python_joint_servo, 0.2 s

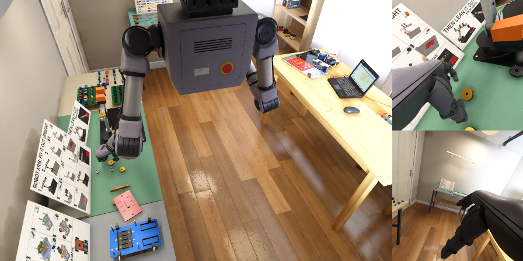R joints -8 14 136 10 -64 29, 473 -277 1246, 43 27 -86, 90 -22 38, 96, tips 15 -12 123, 26 105 124, 5 106 125, -16 106 122, -40 102 103. L joints -35 16 82 -36 -39 98, 178 457 861, 0 0 -100, -49 -87 0, 27, tips 15 -17 108, 23 -75 110, 5 -43 74, -11 -40 66, -27 -37 60. Torso joints 795. Base. Camera -835 262 1947, 70 -19 -69, -27 -96 0
right.servo_j([-0.139, 0.247, 2.372, 0.176, -1.118, 0.505])
right.gripper.move(0.096)
right.move_thumb(0.015, -0.012, 0.123)
right.move_index(0.026, 0.105, 0.124)
right.move_middle(0.005, 0.106, 0.125)
right.move_ring(-0.016, 0.106, 0.122)
right.move_little(-0.040, 0.102, 0.103)
left.servo_j([-0.613, 0.273, 1.434, -0.636, -0.677, 1.718])
left.gripper.move(0.027)
left.move_thumb(0.015, -0.017, 0.108)
left.move_index(0.023, -0.075, 0.110)
left.move_middle(0.005, -0.043, 0.074)
left.move_ring(-0.011, -0.040, 0.066)
left.move_little(-0.027, -0.037, 0.060)
torso.move(0.795)
base.move(0.000, 0.000, 0.000)

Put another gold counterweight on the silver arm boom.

left.servo_j([-0.564, 0.253, 1.325, -0.700, -0.624, 1.769])
left.move_thumb(0.015, -0.018, 0.108)
left.move_ring(-0.011, -0.040, 0.067)
